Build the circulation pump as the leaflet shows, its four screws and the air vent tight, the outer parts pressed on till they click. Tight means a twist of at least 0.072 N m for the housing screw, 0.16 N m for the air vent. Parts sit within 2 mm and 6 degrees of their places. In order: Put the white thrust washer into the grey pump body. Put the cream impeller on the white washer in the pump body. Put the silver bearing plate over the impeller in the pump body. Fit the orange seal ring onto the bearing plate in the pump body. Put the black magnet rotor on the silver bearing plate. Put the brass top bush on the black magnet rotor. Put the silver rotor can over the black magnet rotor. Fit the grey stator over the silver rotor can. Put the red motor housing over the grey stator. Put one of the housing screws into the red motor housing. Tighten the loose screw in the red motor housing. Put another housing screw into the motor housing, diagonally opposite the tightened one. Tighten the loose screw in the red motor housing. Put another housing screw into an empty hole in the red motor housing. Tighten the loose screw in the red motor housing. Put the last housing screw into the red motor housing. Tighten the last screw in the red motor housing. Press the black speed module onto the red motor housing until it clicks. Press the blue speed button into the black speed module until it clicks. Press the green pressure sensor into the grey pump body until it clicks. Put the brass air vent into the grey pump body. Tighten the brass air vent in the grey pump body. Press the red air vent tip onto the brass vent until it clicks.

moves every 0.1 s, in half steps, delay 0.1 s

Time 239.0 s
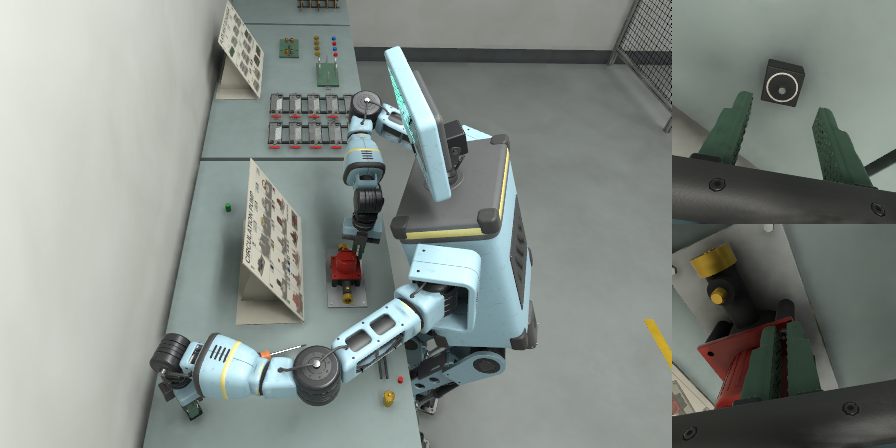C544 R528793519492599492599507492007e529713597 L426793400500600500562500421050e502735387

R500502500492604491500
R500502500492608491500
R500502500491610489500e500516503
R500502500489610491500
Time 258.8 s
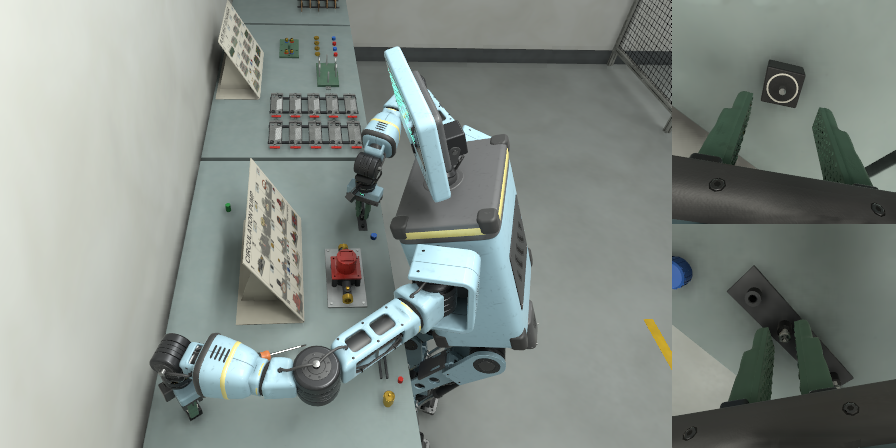C544 R534802574500600500408500539018e571719637 L426793400500600500562500421050e502736387

hold
R500500500500500500493
hold
R500500500500500500496
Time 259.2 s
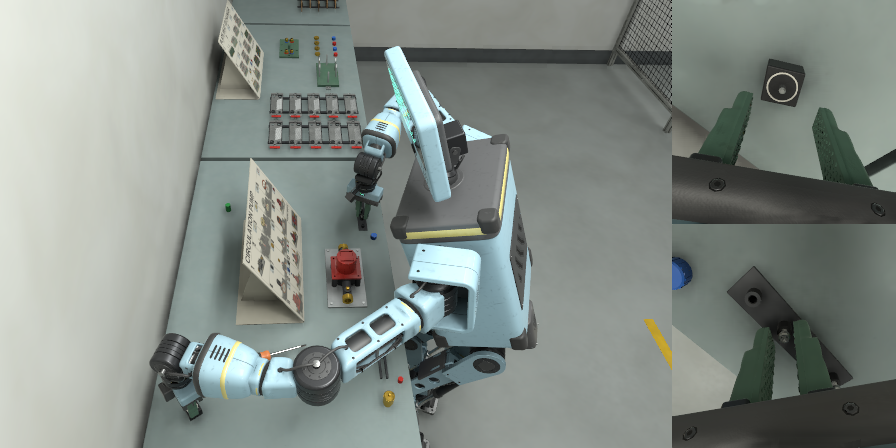C544 R534802574500600500408500539011e571719637 L426793400500600500562500421050e502735387

hold
R500500500500500500497
hold
hold
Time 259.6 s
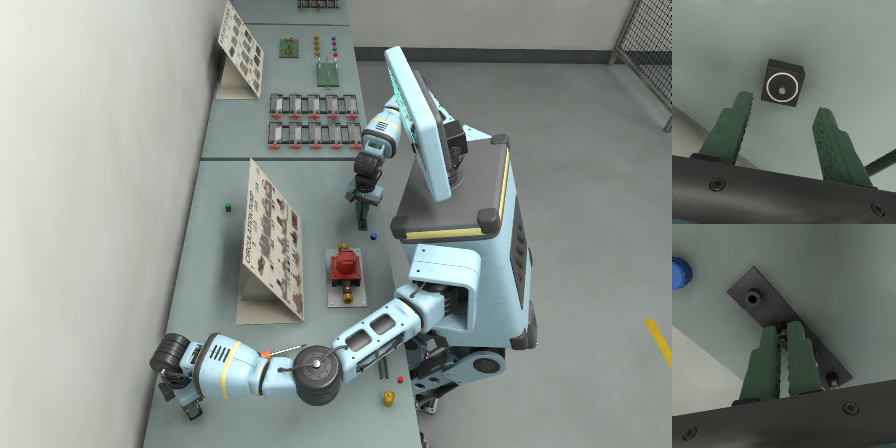C544 R534802574500600500408500539008e571719637 L426793400500600500562500421050e502735387

hold
R500464500500494500500
R499428493500482500500
R490422467500460500500
R482436439502438499500e443452465
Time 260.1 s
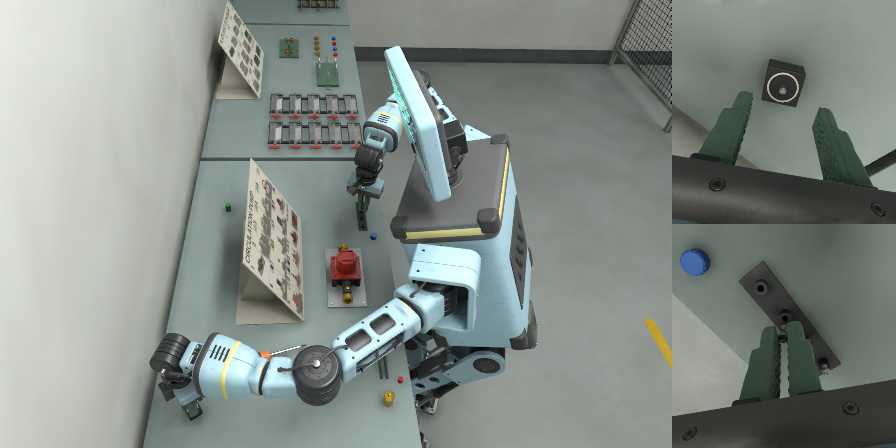C544 R534792573500600500404500529008e573716637 L426792400500600500562500421050e502735387

R473450420502430499500e421454452
R471462411500428500500e415464438
R473468407500428500500e417472434
R472468406500428500500e420478426
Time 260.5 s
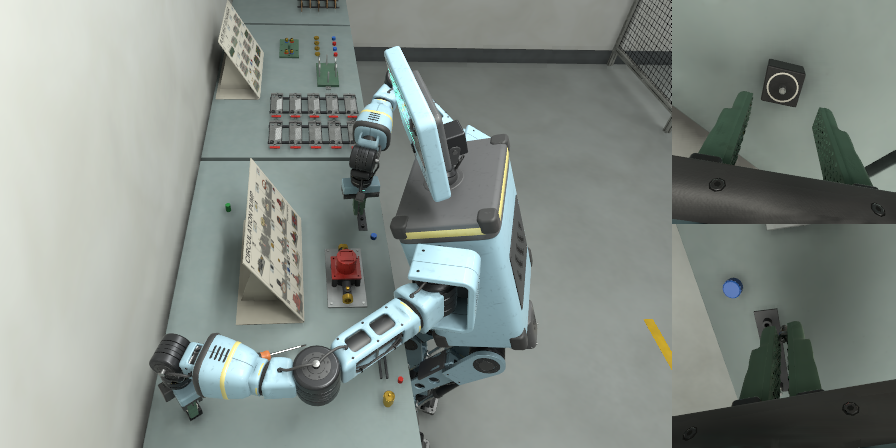C544 R528782555500600500403500476008e557706627 L426793400501600500562500421050e502735387

R470470404498428501500e428480422
R472476406499428498500e433492423
R472472406499428498500e440494417
R472476406500428500500e445498418
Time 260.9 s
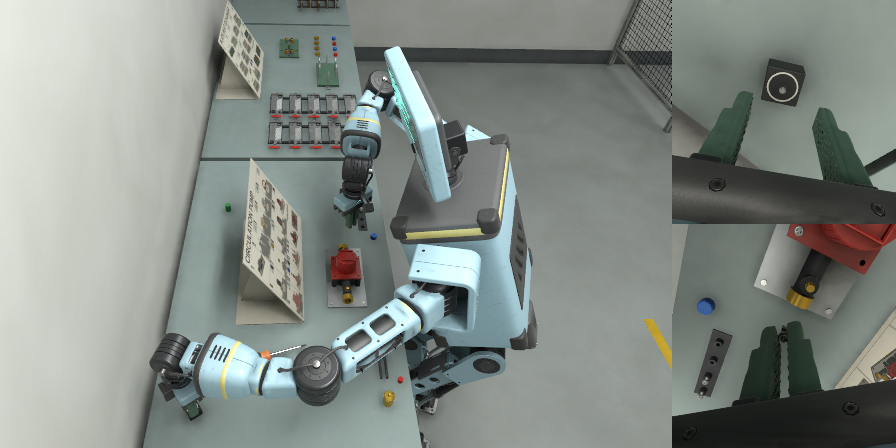C544 R522775534500600501430501428008e541702609 L425793400500600500562500421050e502735387

R470478404498430501500e452498417
R470480404498430501500
R470484404498428501500
R473498410500428500500
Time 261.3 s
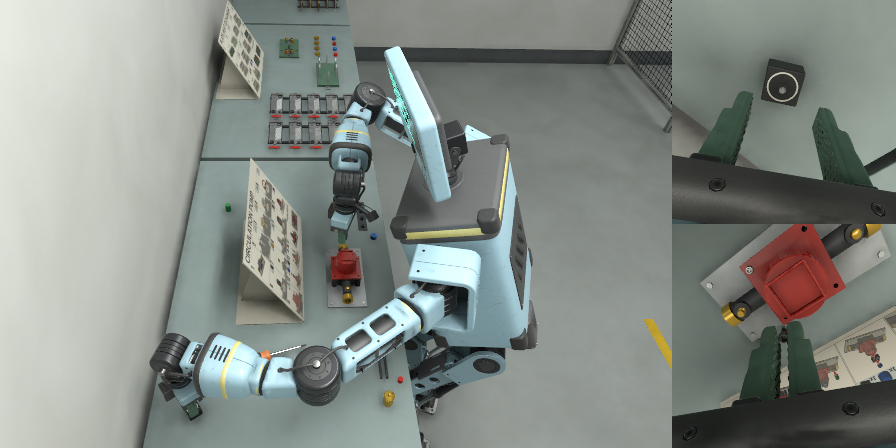C544 R516770512500600500478500402008e529702590 L426792400500600500562500421050e502735387

R481534438500430500500
R490570469498434501500e480548467
R497576490498444501500e487546488
R499558498498458501500e492534494
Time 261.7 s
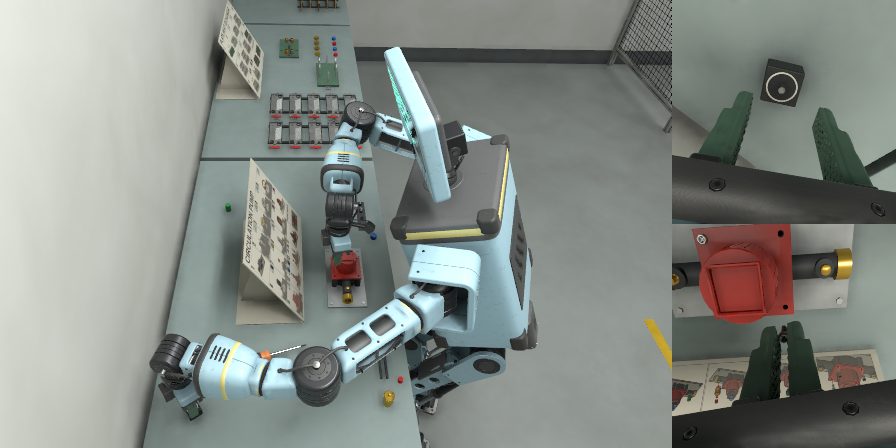C544 R512780501500600500529500404008e523710577 L426793400500600500562500421050e502736387

R500530500500478500500
R500510500
hold
hold
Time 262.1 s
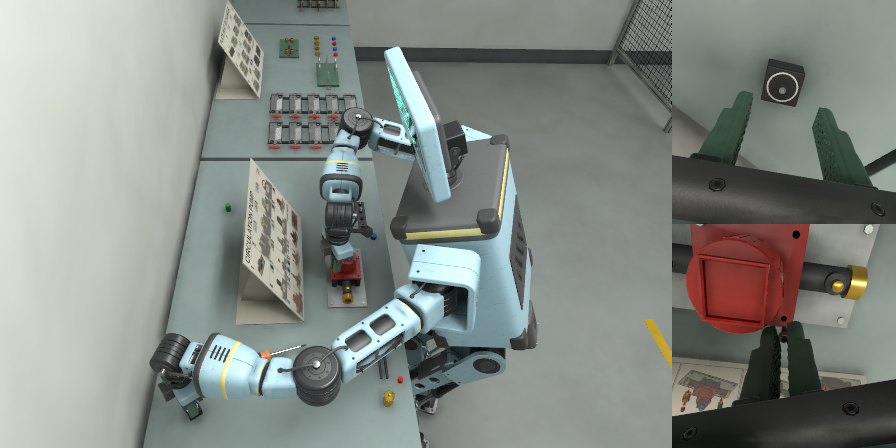C544 R512786500500600500543500410008e522714576 L426793400500600500562500421050e502736387

R498514501503500500500
R498526501
R500522500503500500500
R500512500
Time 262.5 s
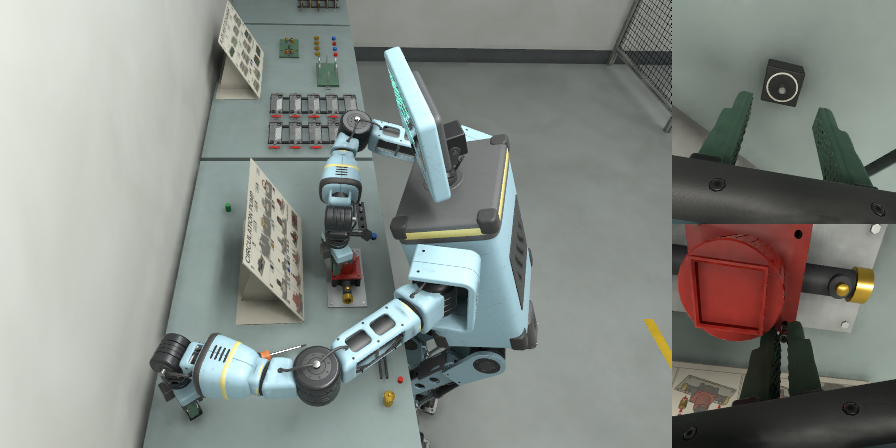C544 R512789501500600502543502410008e521716575 L426793400500600500562500421050e502736387

R500508500
R500508500
hold
hold
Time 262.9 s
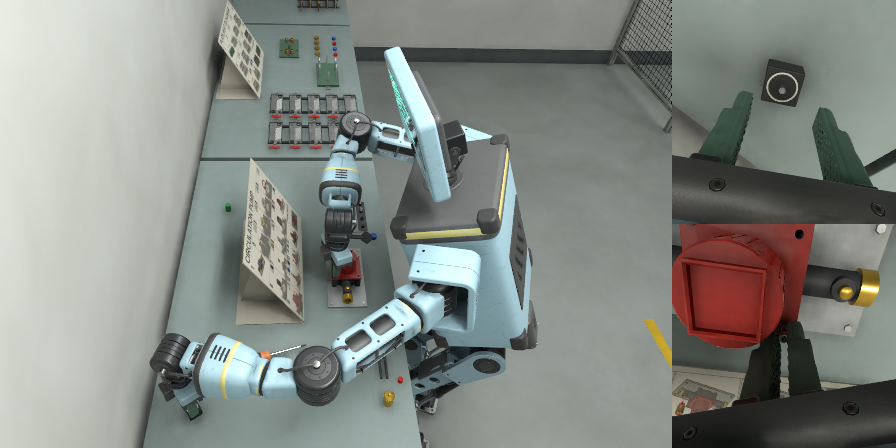C544 R512791501500600502543502410008e521717574 L426793400500600500562500421050e502736387

hold
R500504500
R500508500
R500512500
R500512500
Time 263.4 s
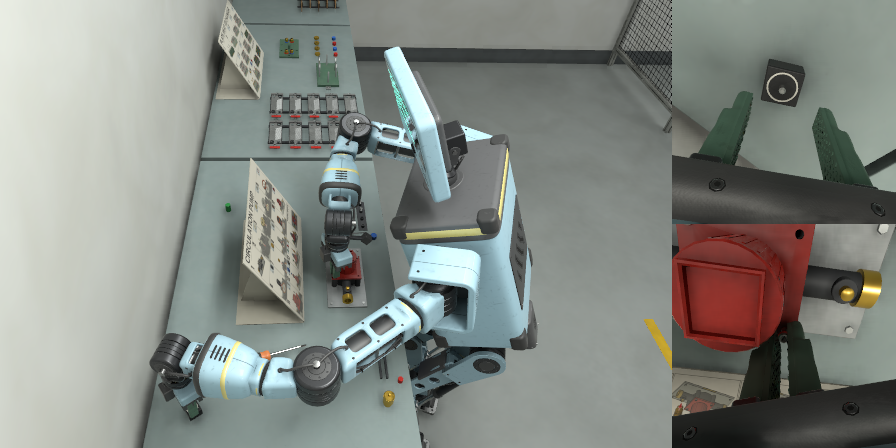C544 R512792501500600502543502410008e521717574 L426793400500600500562500421050e502736387

R500508500
hold
hold
R499502498509500489500
R499500498517508483500
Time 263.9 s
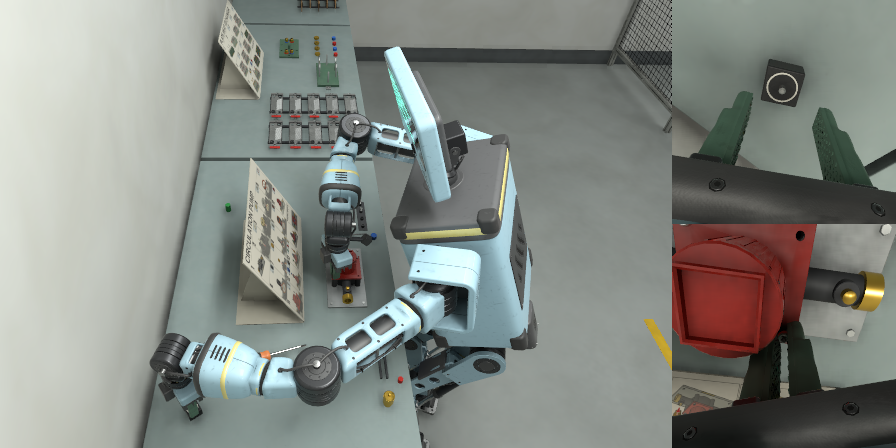C544 R512793501500600502543502410008e521718574 L426793400500600500562500421050e502736387

R499500498515548490500
R499500498511590504500e500488484
R499500498510610512500
R499500498510614515500
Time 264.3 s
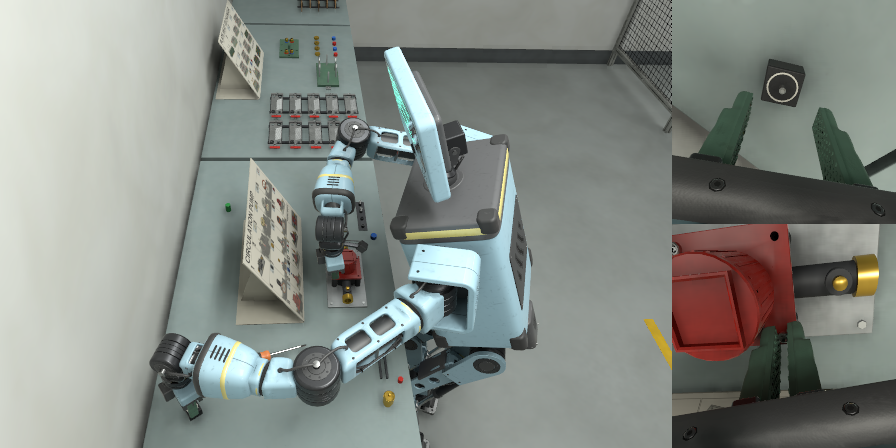C544 R512793501510599511520509402008e520718569 L426793400500600500562500421050e502736387

R499498498512614514500e503474492
R499498498510612512500
R499498498510614512500
R499498498510614512500
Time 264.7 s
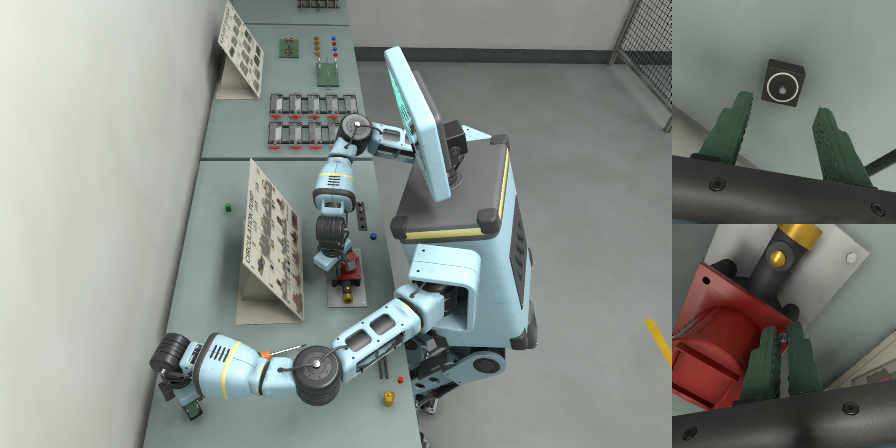C544 R512793501509599511430514430008e521713567 L425793400500600500562500421050e502735387

R499498498510612512500e504476486
R499498498510612512500
R499498498512612514500
R499498498512612514500
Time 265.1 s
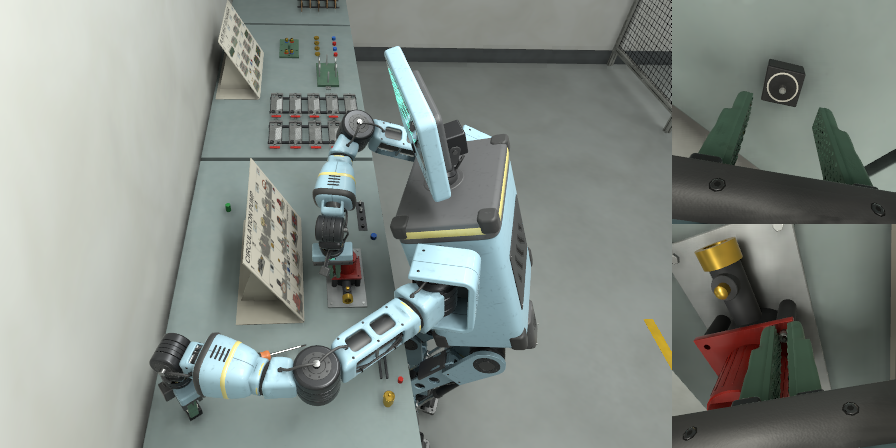C544 R512793501510599511401509509008e522709565 L426792400500600500562500421050e502735387

R499498498510612512500e510468484
R499498498509612513500
R499498498510606512500
R499498498509600511500e503490495
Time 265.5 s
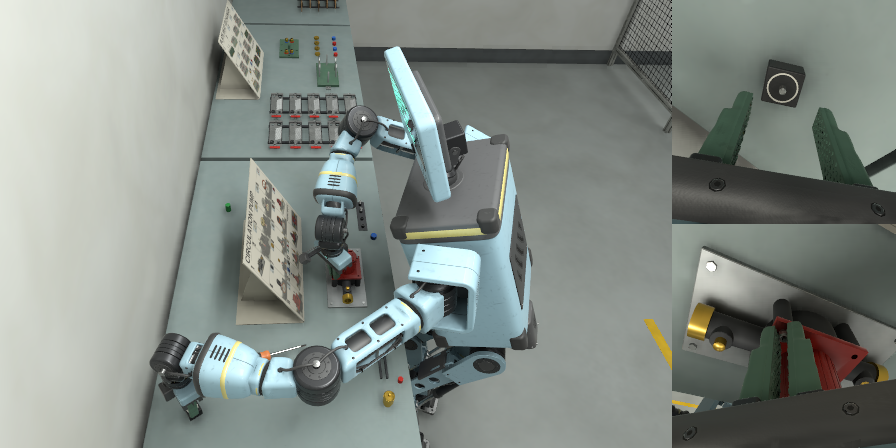C544 R512793501509599510441497581008e523702562 L426793400500600500562500421050e502736387

R499498498507570508500
R499498498504528505505e500500500
R499494498503504500500
R500488497505498496500
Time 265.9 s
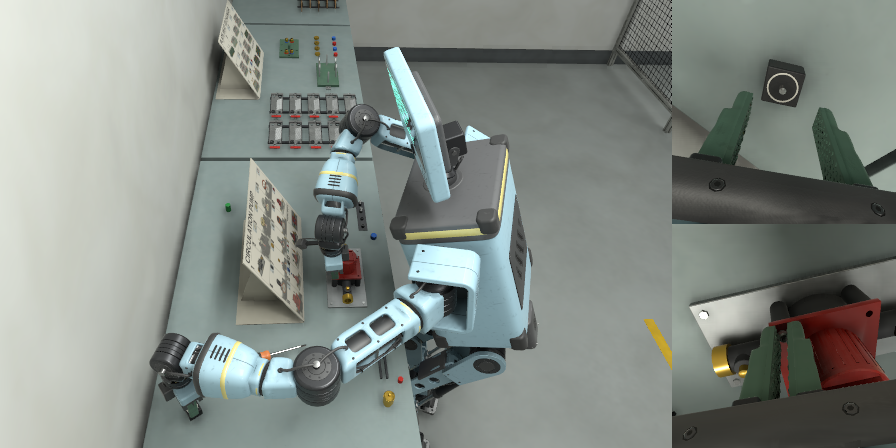C544 R512793501509599511489490599008e524701561 L425792400500600500562500421050e502736387

R499490498501466492500
R496496498494420490500
R499500498488394486500
R500500500487388485500
